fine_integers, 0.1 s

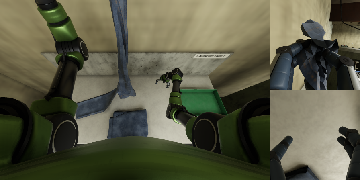R 591 -288 143, 0 0 -100, -35 -94 0, 99, tips 0 -59 146, 12 58 147, -12 57 147. L 502 71 1107, 33 -88 33, -94 -35 0, 0, tips 0 8 142, 12 -10 145, -12 -8 144. Base. Head 0 63. Camera 99 0 984, 45 0 -89, 0 -100 0
59051,-28771,14274,-30907,5529,-4,9929,0,-5866,14560,1152,5802,14660,-1151,5744,14672,50246,7054,110732,11639,-8051,16432,18,0,812,14189,1151,-1026,14475,-1152,-808,14376,0,0,0,15,10994

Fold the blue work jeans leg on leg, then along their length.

59046,-28756,14294,-30907,5529,-9,9949,0,-5893,14556,1151,5814,14662,-1151,5779,14667,49926,6895,111196,11512,-8082,16460,0,0,-838,13322,1152,414,13796,-1151,455,13824,-11,-2,-1,19,10993
